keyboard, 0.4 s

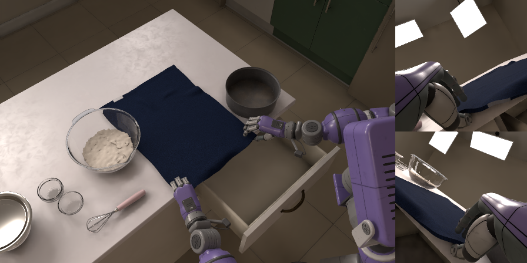R 192 1131 766, -59 79 18, -74 -62 27, 19, tips 15 28 124, 21 62 125, 4 62 126, -12 63 121. L -43 1130 556, -22 70 68, 37 71 -60, 21, tips 15 -27 124, 21 -64 125, 4 -63 125, -12 -63 121. Camera 2047, 0 82 57, 100 0 0

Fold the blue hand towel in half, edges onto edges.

R> d5 f4 s2 x14 thumb 0 5 0 index 0 -6 0 middle 0 -7 0 ring 0 -6 0 L> d2 f4 s4 x13 thumb 0 -5 0 index 0 6 0 middle 0 6 0 ring 0 6 0
